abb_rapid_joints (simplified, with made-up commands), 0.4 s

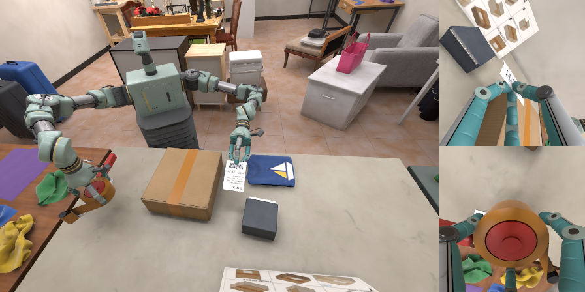R joints 124 36 -127 70 -92 103 -151, 577 -322 940, -1 0 -100, 80 -60 0, 100, tips 0 -59 147, 52 27 147, -51 26 147. L joints 74 54 -63 99 -124 37 8, 687 214 980, 81 -52 -27, 23 -14 96, 0, tips 0 8 146, 5 -3 146, -5 -3 147. Torso joints 205. Base. Camera 1132 22 1561, -68 20 -71, 34 94 -7
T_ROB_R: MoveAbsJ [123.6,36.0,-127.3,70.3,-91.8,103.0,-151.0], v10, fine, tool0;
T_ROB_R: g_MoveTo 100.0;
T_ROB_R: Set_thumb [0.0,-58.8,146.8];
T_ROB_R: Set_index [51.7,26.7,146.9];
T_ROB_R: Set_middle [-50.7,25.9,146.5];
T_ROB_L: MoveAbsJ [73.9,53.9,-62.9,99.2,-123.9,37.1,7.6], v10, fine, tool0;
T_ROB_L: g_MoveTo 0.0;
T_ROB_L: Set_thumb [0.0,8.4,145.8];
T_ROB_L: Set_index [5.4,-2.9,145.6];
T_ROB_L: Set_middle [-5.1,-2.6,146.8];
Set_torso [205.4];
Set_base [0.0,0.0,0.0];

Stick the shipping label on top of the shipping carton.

T_ROB_R: MoveAbsJ [123.7,35.9,-127.4,70.1,-91.8,103.3,-151.2], v10, fine, tool0;
T_ROB_R: g_MoveTo 84.9;
T_ROB_R: Set_thumb [0.0,-26.5,142.7];
T_ROB_R: Set_index [19.8,3.7,139.9];
T_ROB_R: Set_middle [-18.7,0.9,139.3];
T_ROB_L: MoveAbsJ [71.7,53.5,-60.6,108.8,-138.5,43.8,19.8], v100, fine, tool0;
T_ROB_L: g_MoveTo 9.2;
T_ROB_L: Set_thumb [0.0,-6.1,137.5];
T_ROB_L: Set_index [-12.7,7.2,132.3];
T_ROB_L: Set_middle [16.1,8.9,131.0];
Set_base [0.0,-0.1,0.0];
